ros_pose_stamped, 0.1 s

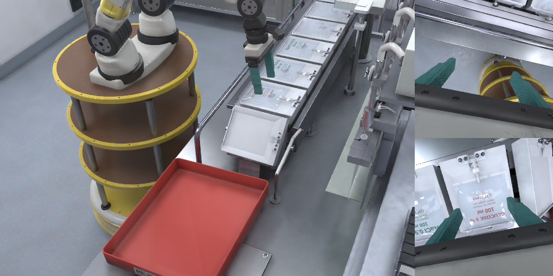R 654 -140 231, 17 0 -99, -1 -100 0, 90. L 448 343 308, 0 0 -100, 0 -100 0, 110. Camera 1103 -1305 1071, -38 66 -65, 89 46 -6
right_pose: {position: {x: 0.6543, y: -0.1401, z: 0.2307}, orientation: {x: 0.996, y: -0.005, z: 0.086, w: 0.001}}
right_gripper: {position: 0.0900}
left_pose: {position: {x: 0.4477, y: 0.3430, z: 0.3076}, orientation: {x: 1.000, y: 0.000, z: -0.001, w: 0.000}}
left_gripper: {position: 0.1100}

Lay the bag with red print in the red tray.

right_pose: {position: {x: 0.6560, y: -0.1395, z: 0.2020}, orientation: {x: 0.996, y: -0.001, z: 0.086, w: 0.001}}
left_pose: {position: {x: 0.4477, y: 0.3430, z: 0.3076}, orientation: {x: 1.000, y: 0.000, z: 0.000, w: 0.000}}
